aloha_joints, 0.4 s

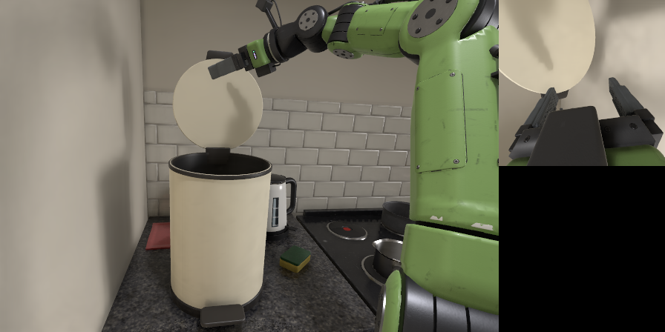R joints 82 22 50 74 -29 27 147, 497 -257 569, 96 1 -29, -10 95 -30, 94. Torso joints 330. Camera 66 270 494, 54 -81 -24, -82 -56 6
[1.434, 0.393, 0.881, 1.289, -0.505, 0.470, 2.567, 1.00, 0.330]

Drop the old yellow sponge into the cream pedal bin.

[1.533, 0.444, 0.805, 1.289, -0.687, 0.683, 2.308, 1.00, 0.330]
